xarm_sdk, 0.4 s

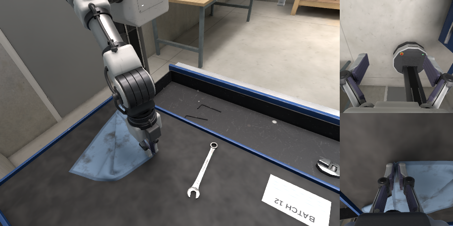R 589 -597 133, 0 0 -100, -24 -97 0, 8. L 679 248 286, 0 0 -100, 0 -100 0, 96. Camera 852 -802 595, -46 54 -71, 81 58 -8
right.set_servo_cartesian([589.5, -596.7, 133.0, 179.9, -0.1, -13.8])
right.set_gripper_position(72)
left.set_servo_cartesian([679.0, 247.8, 286.2, -180.0, 0.1, 0.0])
left.set_gripper_position(850)

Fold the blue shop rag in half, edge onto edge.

right.set_servo_cartesian([587.6, -603.0, 129.3, 180.4, 0.1, -13.8])
right.set_gripper_position(37)
left.set_servo_cartesian([679.8, 247.3, 286.0, -180.0, 0.0, 0.0])
